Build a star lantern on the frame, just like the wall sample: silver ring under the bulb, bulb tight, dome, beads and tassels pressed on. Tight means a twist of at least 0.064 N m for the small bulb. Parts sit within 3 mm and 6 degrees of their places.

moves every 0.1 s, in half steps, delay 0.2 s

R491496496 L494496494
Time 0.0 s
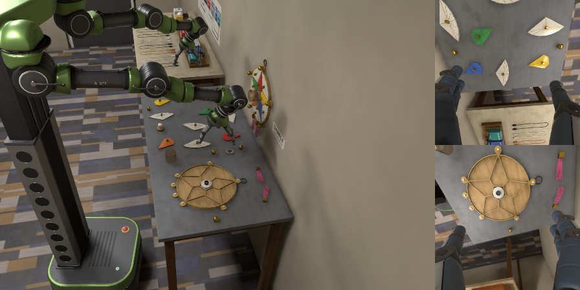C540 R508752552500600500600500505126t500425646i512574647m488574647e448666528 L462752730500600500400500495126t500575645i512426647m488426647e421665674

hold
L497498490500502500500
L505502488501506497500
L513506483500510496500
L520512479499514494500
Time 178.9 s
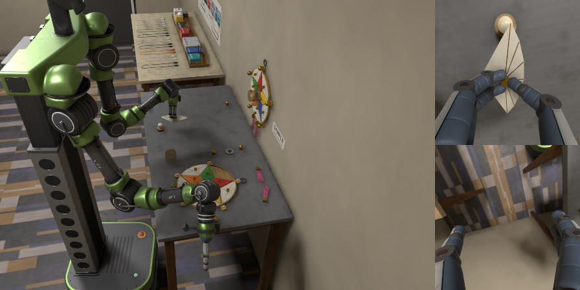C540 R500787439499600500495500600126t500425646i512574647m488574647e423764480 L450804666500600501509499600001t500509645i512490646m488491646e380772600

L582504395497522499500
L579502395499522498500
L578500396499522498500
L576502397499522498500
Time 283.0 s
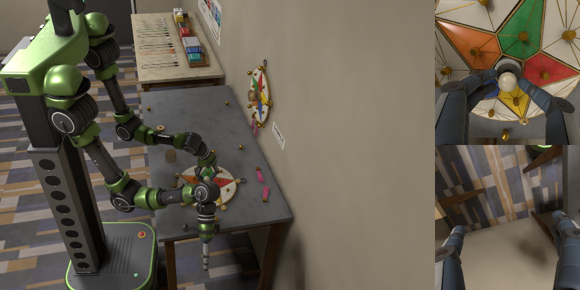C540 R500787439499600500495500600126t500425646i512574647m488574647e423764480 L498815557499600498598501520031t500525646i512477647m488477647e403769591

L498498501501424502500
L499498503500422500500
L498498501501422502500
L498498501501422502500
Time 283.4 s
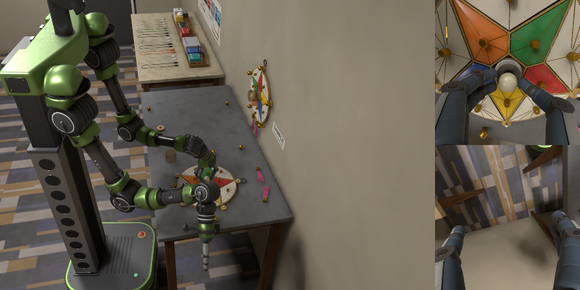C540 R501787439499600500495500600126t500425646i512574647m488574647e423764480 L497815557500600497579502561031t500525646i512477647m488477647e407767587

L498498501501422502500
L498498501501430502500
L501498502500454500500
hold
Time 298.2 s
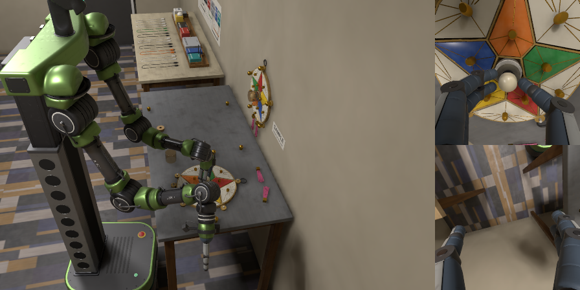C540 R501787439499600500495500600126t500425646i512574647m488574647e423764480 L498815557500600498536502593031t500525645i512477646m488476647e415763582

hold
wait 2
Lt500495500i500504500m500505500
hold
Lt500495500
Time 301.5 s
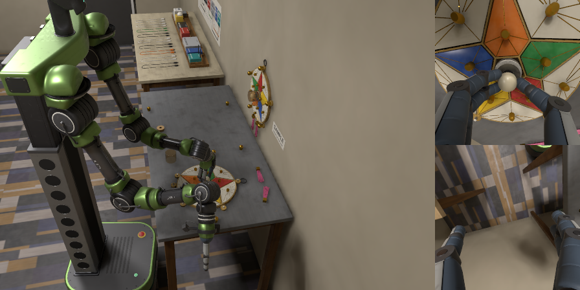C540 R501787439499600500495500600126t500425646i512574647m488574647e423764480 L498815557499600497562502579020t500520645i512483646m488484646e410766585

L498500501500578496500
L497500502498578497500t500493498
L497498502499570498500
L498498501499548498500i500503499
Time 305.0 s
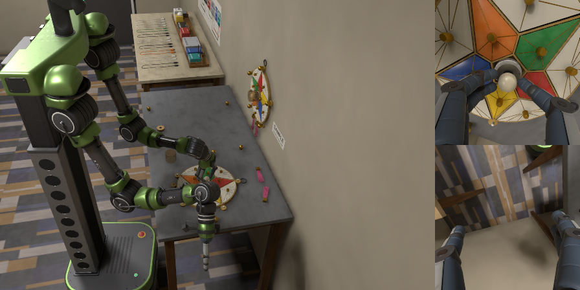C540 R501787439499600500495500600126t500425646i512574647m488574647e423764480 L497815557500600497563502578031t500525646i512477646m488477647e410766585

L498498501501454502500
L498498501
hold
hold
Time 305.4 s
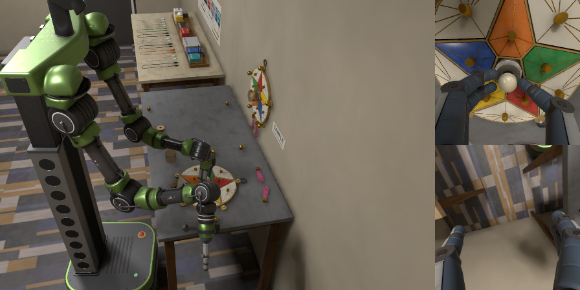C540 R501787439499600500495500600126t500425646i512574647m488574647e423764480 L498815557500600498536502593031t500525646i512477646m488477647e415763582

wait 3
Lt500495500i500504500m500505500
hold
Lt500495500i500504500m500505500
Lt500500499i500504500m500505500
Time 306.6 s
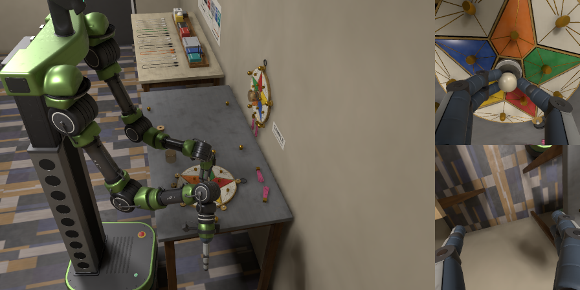C540 R500787439499600500495500600126t500425646i512574647m488574647e423764480 L498815557499600498535502594022t500523646i512484647m488484647e415763582

Lt500494498i500503499m500505498
Lt500493498m500506498
Lt500495499
Lm500505499
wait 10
L499498503499506498500
L498498504499530498500
L498500504499554498500
L497500502499572498500
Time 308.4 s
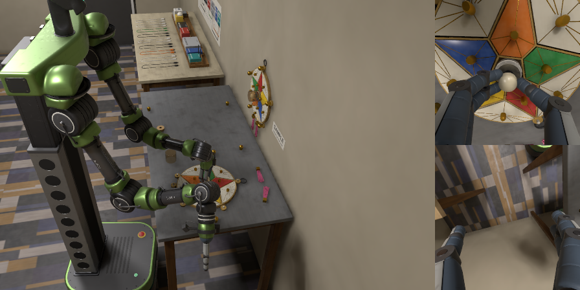C540 R501787439499600500495500600126t500425646i512574647m488574647e423764480 L498815557500600497540503592020t500521645i512484647m488484647e414764583

L497498502499576498500t500495498
L497498502501578497500t500494498i500504498m500506498
L498500501501578497500
L498500501501578497500
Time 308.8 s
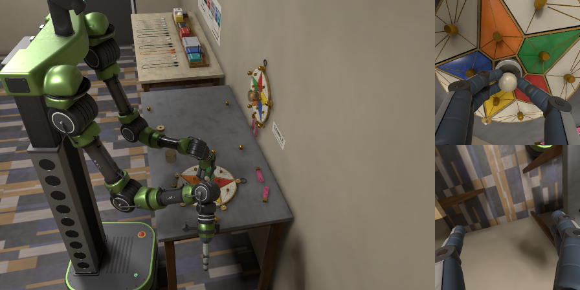C540 R501787439499600500495500600126t500425646i512574647m488574647e423764480 L497815557499600497575503566020t500521645i512484647m488485647e408766586

L497498502498578497500
L498498504498570497500i500503499
L499498503499546498500t500495499i500502500m500504499
L499498503499522498500t500494498i500503499m500505498
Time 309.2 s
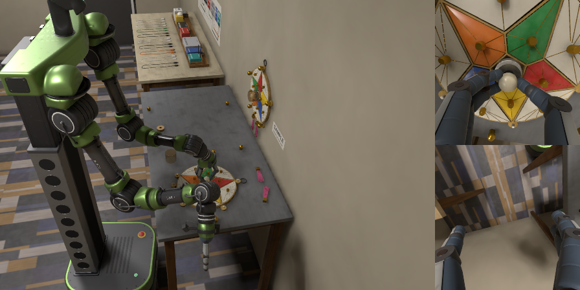C540 R500787439499600500495500600126t500425646i512574647m488574647e423764480 L497815557499600498597502526019t500521645i512485646m488485647e403768590

L498498501
Lt500496498i500503499m500504498
Lt500496499
Lt500497499i500502499m500503499
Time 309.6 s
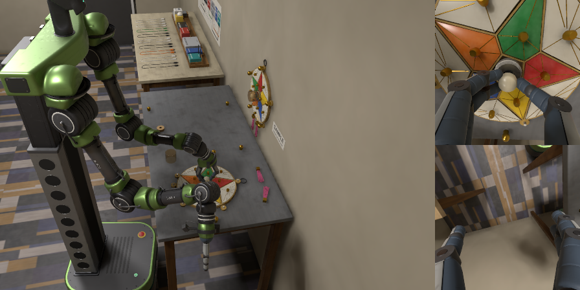C540 R501787439499600500495500600126t500425646i512574647m488574647e423764480 L497815557499600498599501517020t500521645i512484646m488485647e402769591

Lt500499500i500501500m500501500
Lt500501500i500499500m500499500
Lt500502500i500497500m500497500
Lt500503500i500496500m500496500
Lt500504500i500496500m500496500
Lt500502500i500495500m500494500
Lt500499500
Lt500499500i500497500
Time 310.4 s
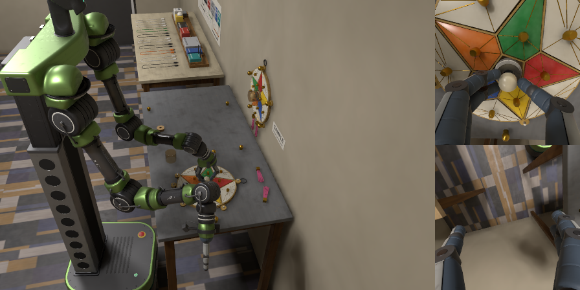C540 R500787439499600500495500600126t500425646i512574647m488574647e423764480 L497815557499600498599501517028t500525645i512480646m488480647e402769591

hold
hold
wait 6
L498500501500492500500
L498500501500470500500
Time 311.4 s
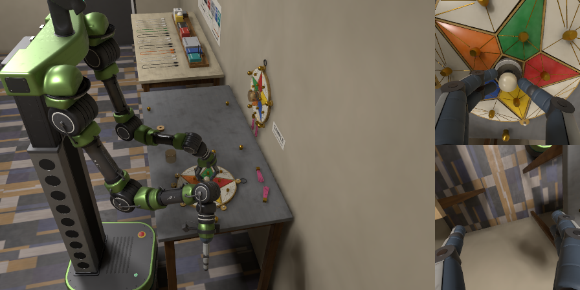C540 R500787439499600500495500600126t500425646i512574647m488574647e423764480 L497815557499600498599501517031t500524645i512477646m488476647e402769591

L498498501501446502500
L498498501501430502500
L499498503501424502500
L501498502500422500500
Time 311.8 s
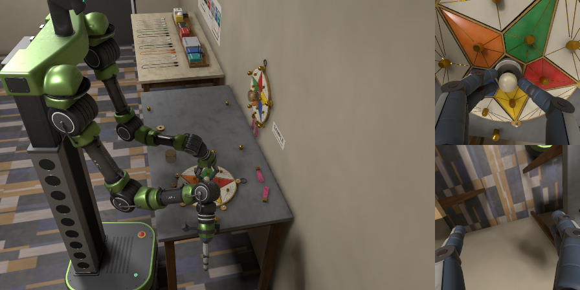C540 R500787439499600500495500600126t500425646i512574647m488574647e423764480 L497815557499600498591502541031t500524645i512477646m488476647e405768589

L499498503501422502500
L498498501501422502500
L498498501501422502500
L498498501501430502500
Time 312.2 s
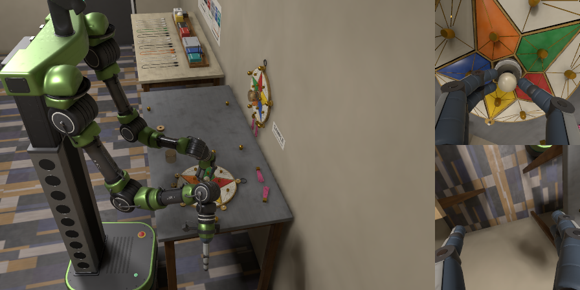C540 R501787439499600500495500600126t500425646i512574647m488574647e423764480 L498815557500600497558502581031t500524645i512477646m488476647e410766585

L501498502501454502500
hold
hold
L497498502
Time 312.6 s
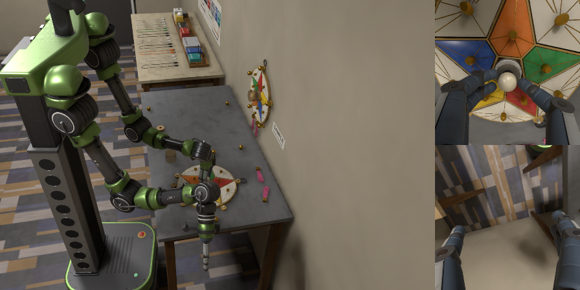C540 R501787439499600500495500600126t500425646i512574647m488574647e423764480 L498815557500600498535502594031t500524645i512477646m488476647e415763582

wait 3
Lt500495500i500504500m500506500
hold
Li500504500
Li500504500m500506500
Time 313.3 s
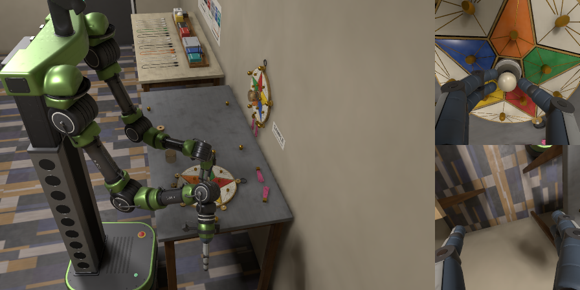C540 R501787439499600500495500600126t500425646i512574647m488574647e423764480 L498815557499600498535502594027t500523645i512478646m488478647e415763582

Lt500501500i500504500m500506500
Li500504500m500503500
Lt500499500i500500501m500502499
Lt500495498i500502499m500504498
Lt500492497i500504498m500506497
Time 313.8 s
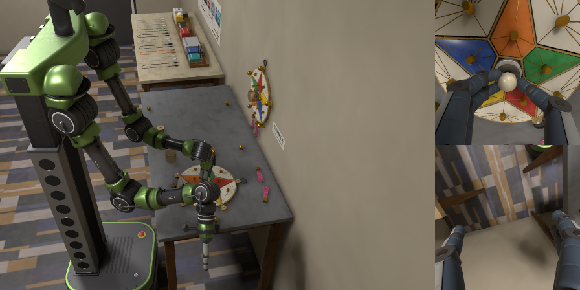C540 R500787439499600500495500600126t500425646i512574647m488574647e423764480 L498815557499600498535502594021t500521645i512483647m488484647e415763582

Lm500506498
Lt500493498
hold
hold
Lt500495499i500502499m500505498
Lt500496499
Lm500504499
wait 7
L498498501499508498500
L498500501499530498500
L498500501499554498500
L497498502499570498500
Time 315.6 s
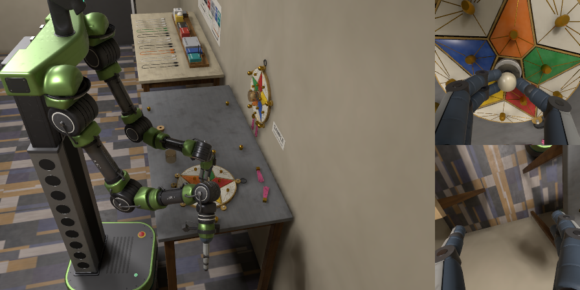C540 R501787439499600500495500600126t500425646i512574647m488574647e423764480 L498815557500600498537502593020t500520645i512483646m488484647e414764583

L498498501499576498500
L498500501501578497500t500495499m500505499
L498500501501578497500t500494498i500503499m500505498
L497500502499578498500i500504499m500506498
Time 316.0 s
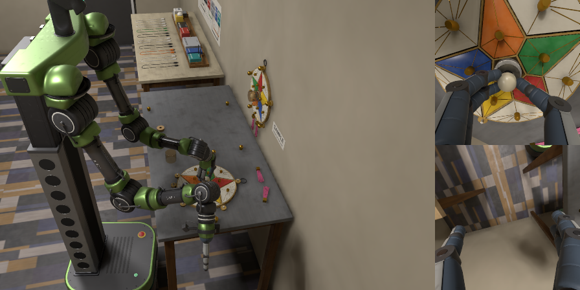C540 R500787439499600500495500600126t500425646i512574647m488574647e423764480 L498815557499600497571503570020t500520645i512483646m488484647e409766586

L497500502499578498500
L498498501498570497500
L498498501498546497500
hold
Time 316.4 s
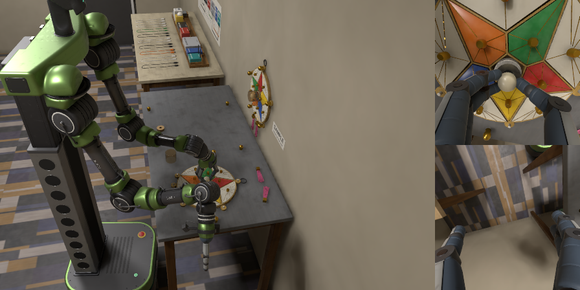C540 R500787439499600500495500600126t500425646i512574647m488574647e423764480 L498815557498600498595502531019t500520645i512483646m488484647e403768590

hold
hold
Li500503499m500505498
Lt500497500i500501500m500502500
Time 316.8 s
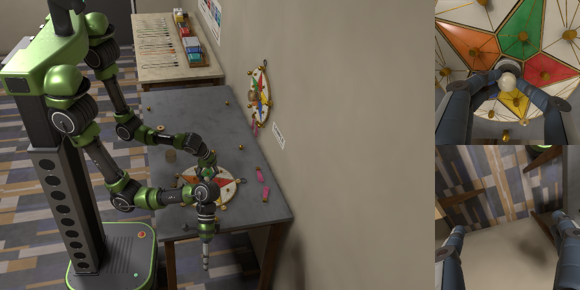C540 R501787439499600500495500600126t500425646i512574647m488574647e423764480 L498815557499600498599501517020t500520645i512483646m488484647e402769591

Lt500501500i500499500m500499500
Lt500502500i500498500m500498500
Lt500503500i500497500m500497500
Lt500504500i500496500m500496500
Lt500503500m500497500
Lt500501500i500497500m500495500
hold
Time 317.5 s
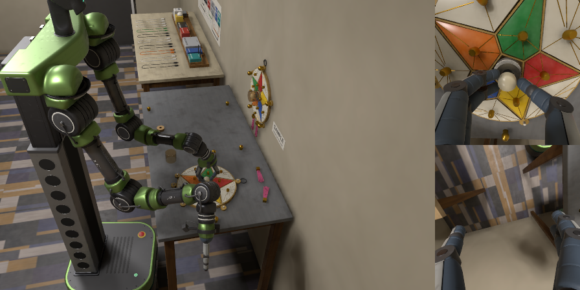C540 R501787439499600500495500600126t500425646i512574647m488574647e423764480 L498815557499600497599501517028t500524645i512479646m488480647e402769591

hold
Li500499500
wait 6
L498500501500492500500
L498500501500470500500
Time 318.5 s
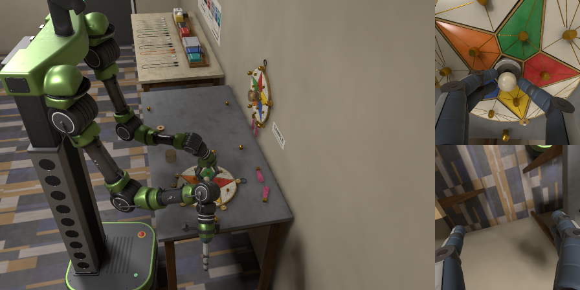C540 R500787439499600500495500600126t500425646i512574647m488574647e423764480 L498815557499600497599501517031t500524645i512477646m488476647e402769591

L497498502501446502500
L498498501501430502500
L498498501501424502500
L500498500500422500500
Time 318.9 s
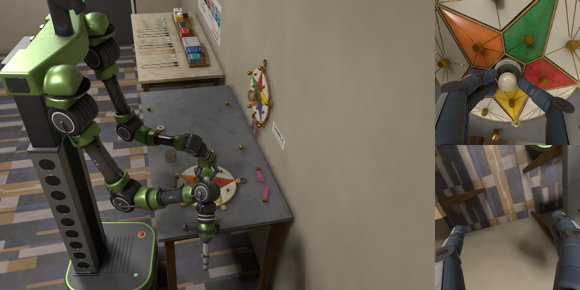C540 R500787439499600500495500600126t500425646i512574647m488574647e423764480 L498815557499600497589502546031t500524645i512477646m488476647e405768589

L498498501501422502500t500501500
L498498501501422502500
L498498504501422502500
L498498504501430502500
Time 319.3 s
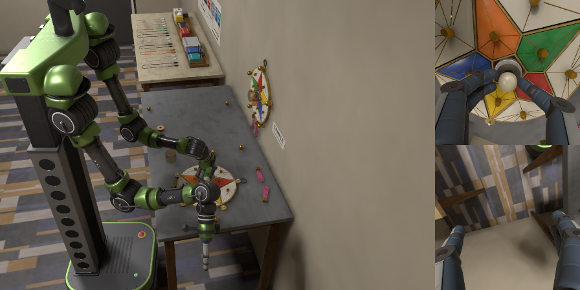C540 R501787439499600500495500600126t500425646i512574647m488574647e423764480 L498815557500600497563502578031t500525645i512477646m488476647e410766585

L499498503501454502500
hold
hold
hold
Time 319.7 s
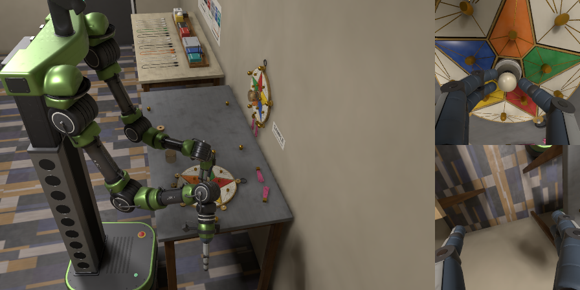C540 R501787439499600500495500600126t500425646i512574647m488574647e423764480 L498815557500600498535502594031t500525645i512477646m488476647e415763582

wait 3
Lt500495500i500504500m500506499
hold
hold
Lt500495500i500504500m500505500
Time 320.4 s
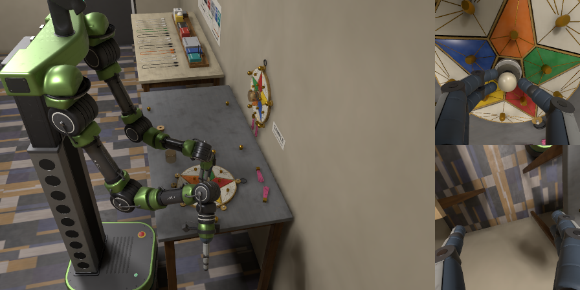C540 R501787439499600500495500600126t500425646i512574647m488574647e423764480 L498815557500600498535502594026t500522645i512479646m488480646e415763582

Lt500501500i500504500m500504500
Lt500501500m500504500
Lt500499500i500499500m500501500
Lt500494498i500501499m500502499
Lt500491497i500504498m500504498
Li500504499
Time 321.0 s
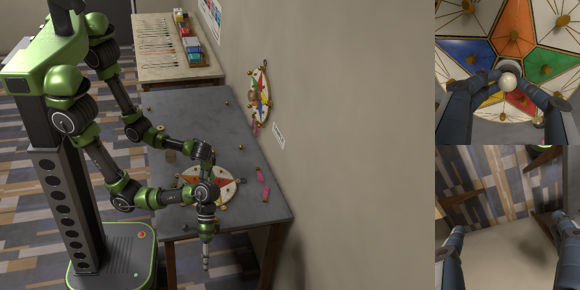C540 R501787439499600500495500600126t500425646i512574647m488574647e423764480 L498815557500600498535502594020t500520645i512483646m488483646e415763582

Lt500493498
L497498499
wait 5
L497498502
hold
hold
hold
L498498501
hold
hold
L498498501499508498500
L498498501499530498500
L498498501499554498500
L498498501499570498500
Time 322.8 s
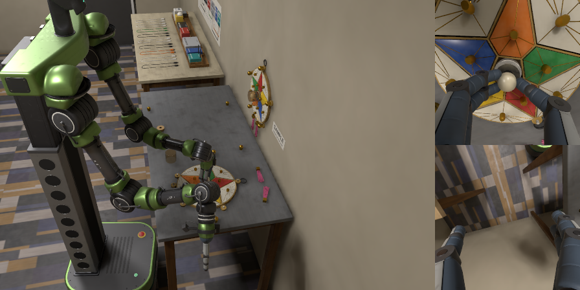C540 R501787439499600500495500600126t500425646i512574647m488574647e423764480 L498815557500600498537502593020t500520645i512483646m488483646e414764583

L498498501499576498500
L498500501501578497500
L497500502501578497500
L497500502498578497500
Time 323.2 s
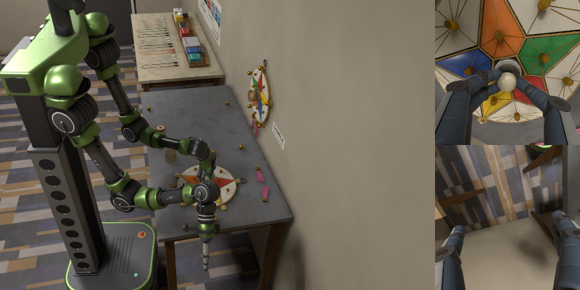C540 R500787439499600500495500600126t500425646i512574647m488574647e423764480 L498815557499600497571503571020t500520645i512483646m488483646e409766586

L497500502498578497500
L498498501498570497500
L498498501499546498500
L498498501499522498500
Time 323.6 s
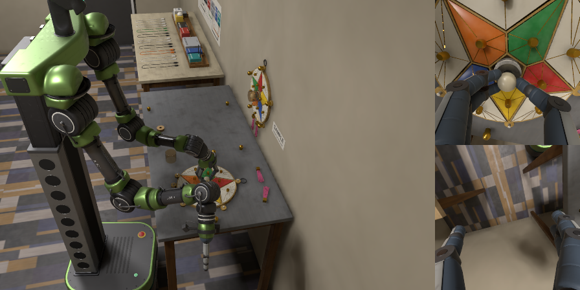C540 R501787439499600500495500600126t500425646i512574647m488574647e423764480 L498815557499600498595502531020t500520645i512483646m488483646e403768590

hold
hold
hold
Lt500496499i500502499m500503499
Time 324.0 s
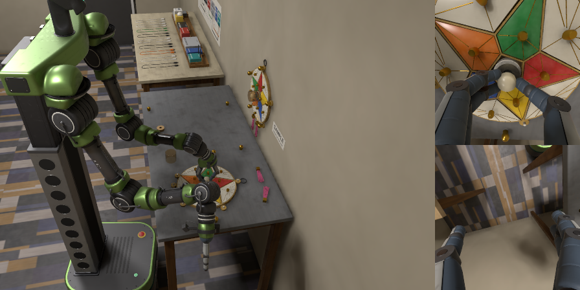C540 R501787439499600500495500600126t500425646i512574647m488574647e423764480 L498815557499600497599501517020t500520645i512482646m488483646e402769591

Lt500499500i500501500m500501500
Lt500501500i500499500m500499500
Lt500502500i500497500m500497500
Lt500504500i500496500m500496500
hold
Lt500502500i500497500m500497500
Lm500497500
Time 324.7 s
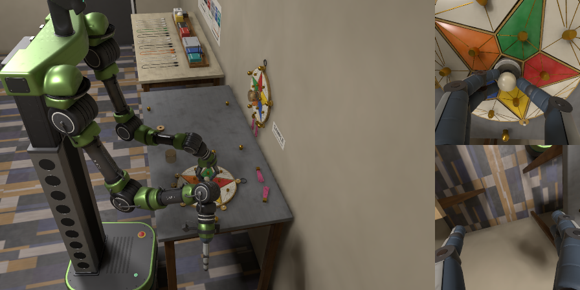C540 R500787439499600500495500600126t500425646i512574647m488574647e423764480 L498815557499600497599501517027t500523645i512479646m488480646e402769591

hold
Li500499500
Lt500501500
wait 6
L497500502500490500500t500501500i500498500m500498500
L499500503500480500500
L499500503502472499500
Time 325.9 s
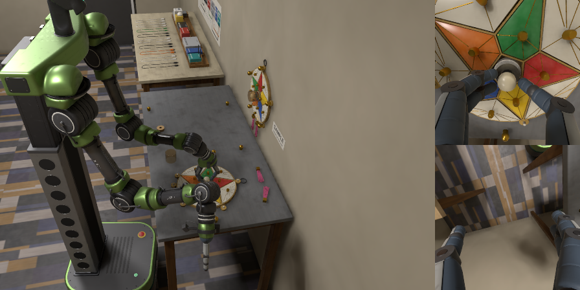C540 R500787439499600500495500600126t500425646i512574647m488574647e423764480 L498815557499600497598501518031t500525646i512477646m488477646e402769591

L500498500502468499500
L498500501503468501500
L497500502501468502500
L497500502501470502500
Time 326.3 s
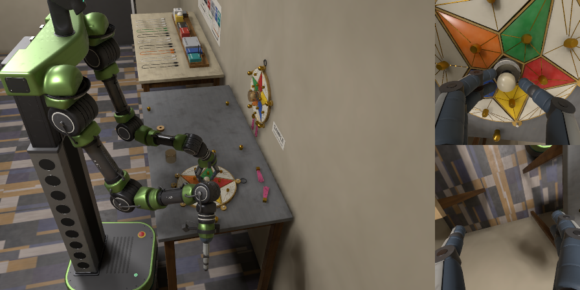C540 R501787439499600500495500600126t500425646i512574647m488574647e423764480 L498815557500600498595501533034t500526646i512475646m488475646e404768589

L497498502502470499500
L498498501502470499500
L498498501502468499500
L498498501500468500500
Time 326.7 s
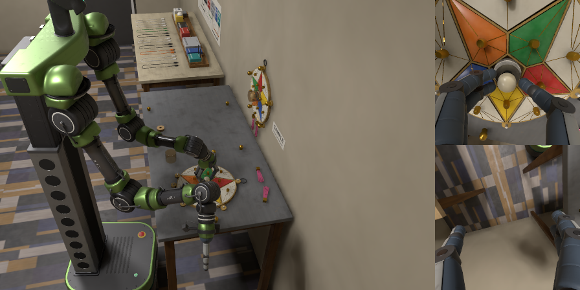C540 R501787439499600500495500600126t500425646i512574647m488574647e423764480 L498816557500600499587501550034t500526646i512475646m488475646e406767588

L498500501501468502500
L498500501501468502500
L498500501503470501500
L497500502502470499500
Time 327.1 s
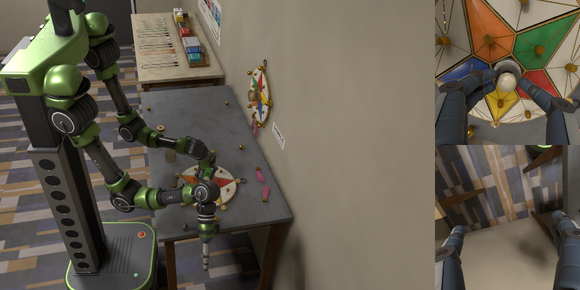C540 R500787439499600500495500600126t500425646i512574647m488574647e423764480 L498816557500600499576501565034t500526646i512475646m488475646e409766586

L496498500502472499500
L496498500500480500500
hold
L498498501500496500500
